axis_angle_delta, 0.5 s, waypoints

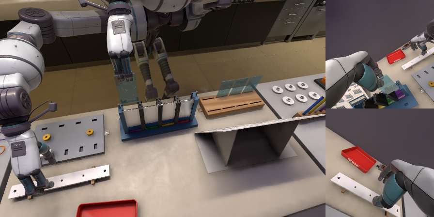R 821 -722 101, 3 0 -100, 98 -18 3, 59, tips 22 19 153, 30 98 155, 5 98 154. L 696 -397 317, 5 -1 -100, -98 18 -5, 0, tips 22 -47 153, 30 -67 154, 6 -68 154. Camera 1136 -459 669, -57 27 -78, 40 91 2

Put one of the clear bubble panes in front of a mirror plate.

right position: 0.0 0.0 0.0; gripper: 5.9; thumb: 0.0 0.0 0.0
left position: -0.1 -0.1 -0.7; rotation: -0.34 -0.89 -0.31 0.7; gripper: 0.1; thumb: 0.2 -1.3 -0.4; index: 0.0 0.8 -0.4; middle: 0.0 0.4 -0.2
